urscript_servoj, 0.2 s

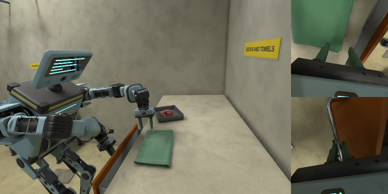R joints 127 7 -121 111 54 -70 27, 468 -1 735, 46 1 -89, 89 1 46, 13. L joints 126 12 -89 55 -91 91 -43, 663 103 897, 6 0 -100, -100 -6 -5, 55. Torso joints 332. Base. Camera 927 -671 1326, -30 91 -28, 95 28 -9
servoj([2.2176, 0.1159, -2.1142, 1.9384, 0.9497, -1.2139, 0.4669]) # right
rq_move(225) # right
servoj([2.1918, 0.2107, -1.5476, 0.9673, -1.5797, 1.5922, -0.7554]) # left
rq_move(128) # left
set_torso([0.332])
set_base([0.000, 0.000, 0.0000])

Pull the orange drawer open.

servoj([2.2063, 0.1154, -2.0755, 2.0531, 1.0441, -1.2557, 0.5145]) # right
rq_move(227) # right
servoj([2.1913, 0.2114, -1.5481, 0.9697, -1.5802, 1.5918, -0.7537]) # left
